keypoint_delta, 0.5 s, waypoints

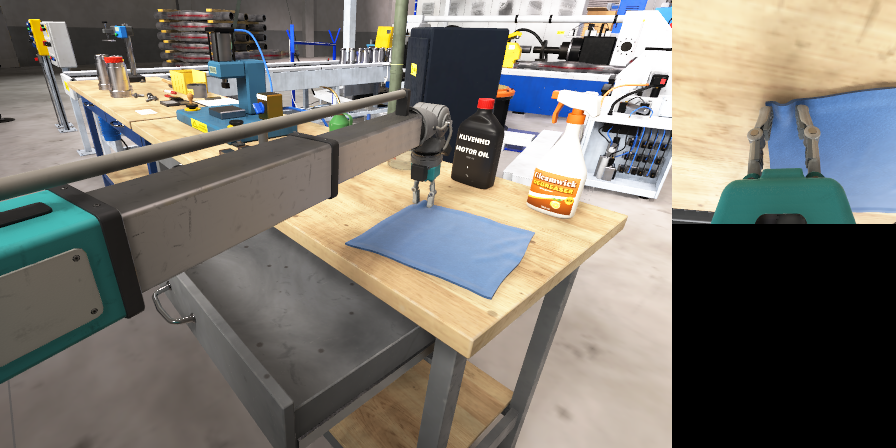R 215 362 848, 8 99 11, 79 1 -61, 24. Camera 1277, 1 45 89, 100 -2 0

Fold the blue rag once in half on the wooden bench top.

R502500494519499495491499516
